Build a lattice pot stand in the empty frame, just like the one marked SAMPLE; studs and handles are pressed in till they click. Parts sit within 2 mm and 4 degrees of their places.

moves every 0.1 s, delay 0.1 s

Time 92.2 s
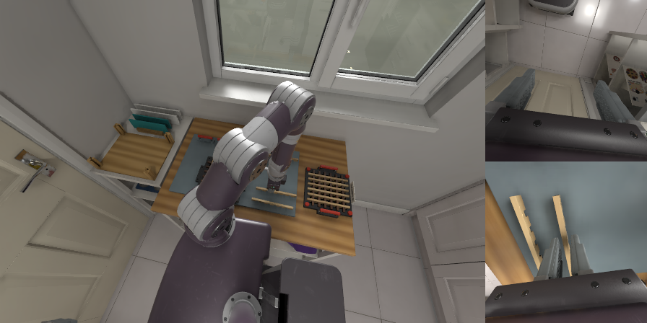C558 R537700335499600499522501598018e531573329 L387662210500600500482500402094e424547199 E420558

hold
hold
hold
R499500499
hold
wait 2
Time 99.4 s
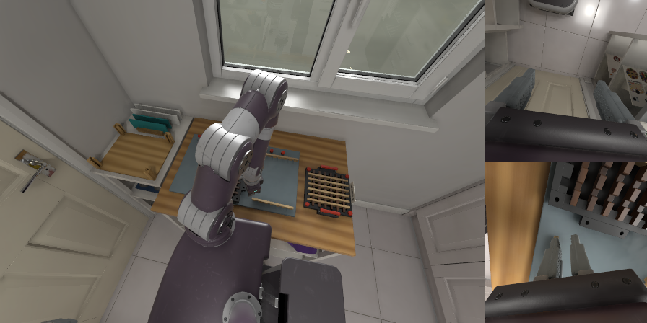C558 R516696327499600500487500599018e522570330 L387662210500600500482500402094e424547199 E420558

R527508486500528499500
R518506491500518499500
R509504495499510499500
R504502498
R501500499500501500500
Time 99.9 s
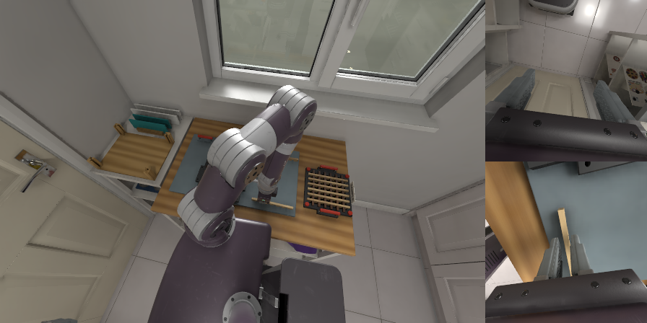C558 R526700321500600500524500597018e530573325 L387662210500600500482500402094e424547199 E420558

hold
hold
R500502499500500499500
R501505499
R501508499
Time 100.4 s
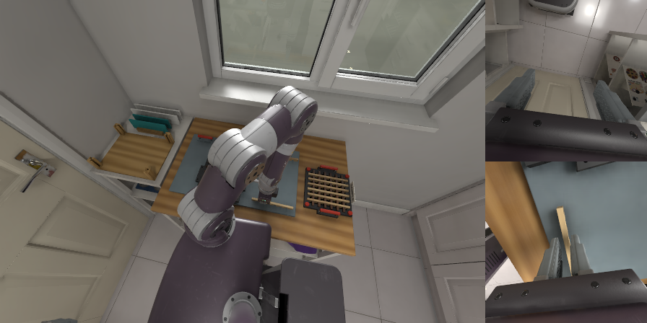C558 R527700321500600500524500597018e531574325 L387662210500600500482500402094e424547199 E420558

R501509499
R501506499
R500503499500500500482
R500501499
hold
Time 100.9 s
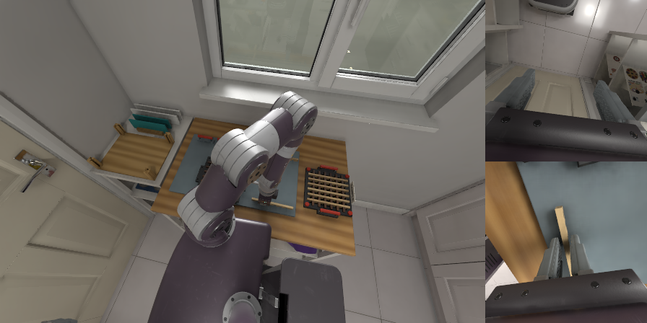C558 R527704321500600500524500597008e532577326 L387662210500600500482500402094e424547199 E420558

hold
R500498499
R499488499
R497477499500498500500
R489478503500489500500
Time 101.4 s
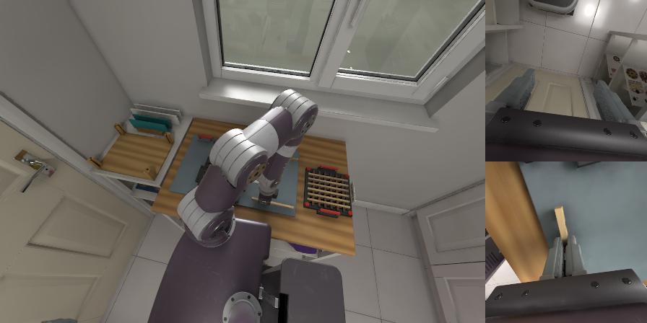C558 R527699321500600500523500597008e530572324 L387662210500600500482500402094e424547199 E420558

R481485508500479500500
R472490512500470500500
R467492514500464501500
R465495515500460501500
R465497515500460501500
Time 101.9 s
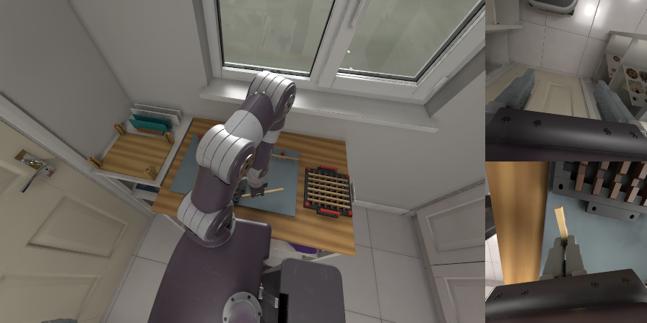C558 R513694327501600499468501595008e515567333 L387662210500600500482500402094e424547199 E420558

R465498515501460501500
R465499514501460501500
R465501514500460501500e463502518 Le501500500
R466502515500461501500
R470504513500465501500
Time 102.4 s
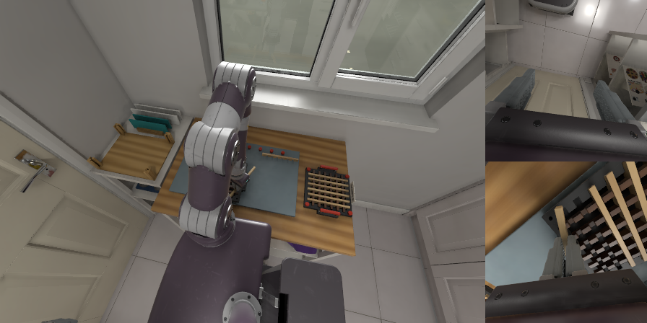C558 R494694336501600500413501550008e495567342 L387662210500600500482500402094e425547199 E420558

R475505509501472501500
R484505505501482501500
R492505503500490501500
hold
R500500500
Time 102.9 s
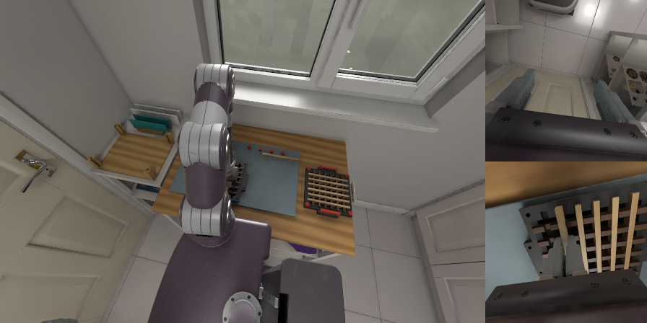C558 R487697339500600500402500521008e487570345 L387662210500600500482500402094e425547199 E420558

R500499499501500500500
R500499499
hold
R501500500
R501504502501500500500
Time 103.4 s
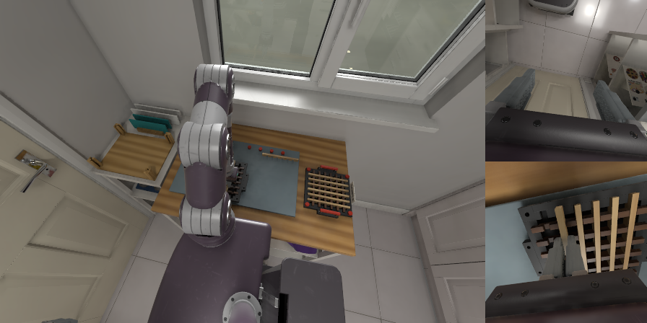C558 R487697339500600500402500521008e487570345 L387662210500600500482500402094e425547199 E420558

R501507503502500499500
R501507502502500499500
R500504500
R500502498501500500500
R500501496
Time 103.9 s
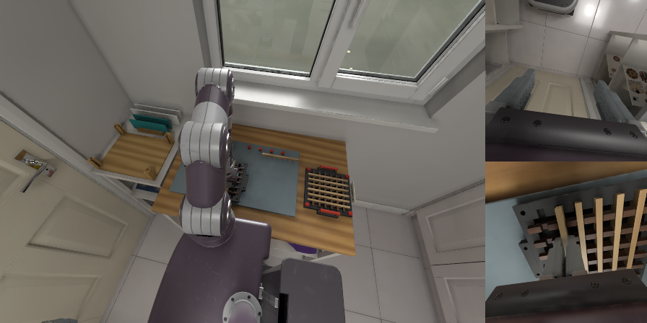C558 R487700340501600503402500521008e487574346 L387662210500600500482500402094e425547199 E420558

R500502496499500501500
R500502497498500501500
R500502498498500500500
R500502499499500500500
hold
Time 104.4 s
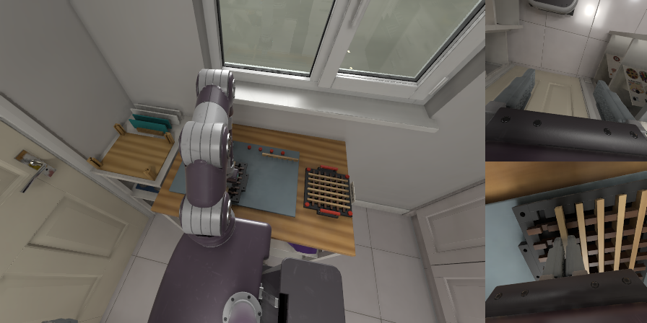C558 R487701340501600501402500521008e487575347 L387662209500600500482500402094e425547199 E420558

hold
hold
R500499499499500500514
R500498499499500500510
hold
hold
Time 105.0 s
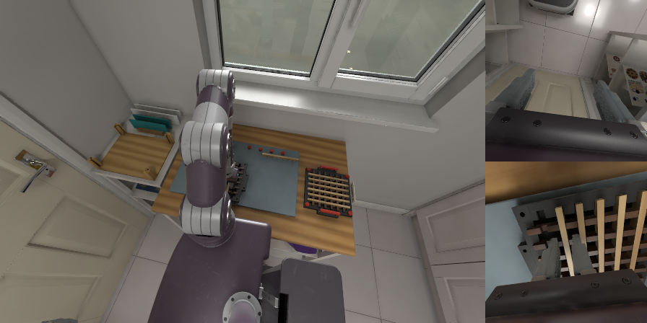C558 R487701340500600499402500521018e487574347 L387662210500600500482500402094e425547199 E420558

R500496499
R500490500
R507486504501505500500
R519486512501513500500
R531490520500522500500
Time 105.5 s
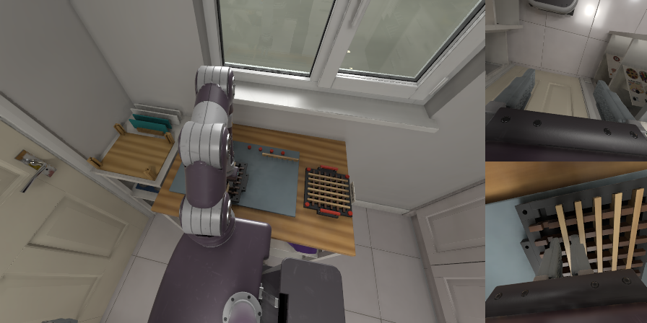C558 R489697341500600500403500526018e491569344 L387662210500600500482500402094e425547199 E420558

R539495527500528500500
R543497530500532500500
R544496531500533500500
R544497531500533500500
R544499530500533499500
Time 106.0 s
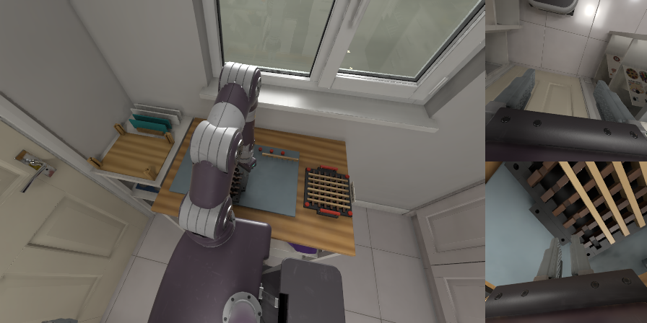C558 R510695356499600500430500572018e507569343 L387662210500600500482500402094e425547199 E420558

R544501530500533499500
R544502530500533499500
R544503531501533499500
R543505531501533499500
R539506528501531499500
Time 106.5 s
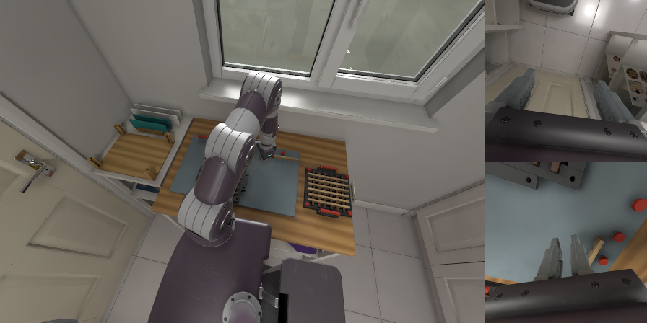C558 R533696373500600499484501599018e518579344 L387662209500600500482500402094e424547199 E420558

R534506523501526499500
R525506517501519499500
R515505510501512500500
R506503505
hold
